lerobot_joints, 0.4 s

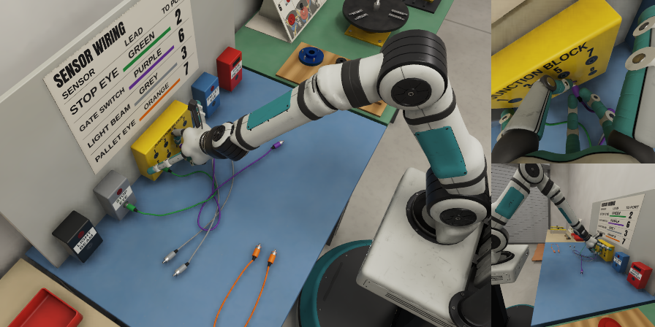R joints -17 25 112 85 -20 99, 711 111 62, 73 -13 -67, -68 -15 -71, 18, tips 0 -14 146, 113 -37 129, 11 14 147, -11 14 147, -113 -37 129. Torso joints 552. Base. Camera 207 618 958, 30 -49 -82, -86 -51 -1
{"j1.pos": -17.0, "j2.pos": 25.3, "j3.pos": 112.0, "j4.pos": 85.0, "j5.pos": -19.9, "j6.pos": 98.6, "grip.pos": 11, "thumb_x.pos": 0.0, "thumb_y.pos": -14.5, "thumb_z.pos": 146.0, "index_x.pos": 112.6, "index_y.pos": -36.5, "index_z.pos": 129.2, "middle_x.pos": 11.4, "middle_y.pos": 14.2, "middle_z.pos": 147.3, "ring_x.pos": -11.3, "ring_y.pos": 14.1, "ring_z.pos": 147.1, "little_x.pos": -112.6, "little_y.pos": -36.9, "little_z.pos": 129.0, "t1.pos": 551.6, "forward.pos": 0.0, "left.pos": 0.0, "turn_left.pos": 0.0}

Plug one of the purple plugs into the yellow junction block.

{"j1.pos": -16.8, "j2.pos": 25.7, "j3.pos": 111.3, "j4.pos": 84.2, "j5.pos": -19.8, "j6.pos": 99.1, "grip.pos": 13, "thumb_x.pos": 0.0, "thumb_y.pos": -17.6, "thumb_z.pos": 146.9, "index_x.pos": 113.1, "index_y.pos": -36.8, "index_z.pos": 128.5, "middle_x.pos": -17.7, "middle_y.pos": 5.1, "middle_z.pos": 131.2, "ring_x.pos": 17.7, "ring_y.pos": 6.5, "ring_z.pos": 132.1, "little_x.pos": -112.2, "little_y.pos": -36.7, "little_z.pos": 129.3, "t1.pos": 551.6, "forward.pos": 0.0, "left.pos": 0.0, "turn_left.pos": 0.0}
